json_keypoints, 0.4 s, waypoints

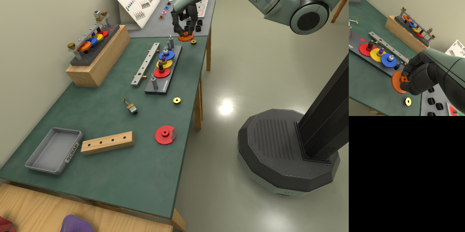R 607 -82 932, 5 -1 -100, 100 -2 5, 14, tips 19 38 149, 31 72 150, 8 69 150, -13 51 67. Base. Camera 448 664 1310, 24 -58 -78, -97 -20 -15
{"arm": {"points": [601.3, -80.9, 1051.9, 590.4, -81.5, 931.2, 624.2, -82.3, 932.9], "thumb": [19.1, 37.7, 149.0], "index": [30.9, 71.9, 150.4], "middle": [8.3, 69.3, 150.1], "ring": [-13.4, 51.3, 67.5]}, "base": [0.0, 0.0, 0.000]}

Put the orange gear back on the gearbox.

{"arm": {"points": [637.0, -63.5, 1066.1, 632.7, -64.3, 945.7, 653.1, -64.7, 946.7], "thumb": [20.2, 48.6, 146.1], "index": [29.7, 65.4, 148.5], "middle": [7.9, 64.3, 148.0], "ring": [-13.4, 51.4, 67.4]}, "base": [0.1, 0.0, 0.000]}
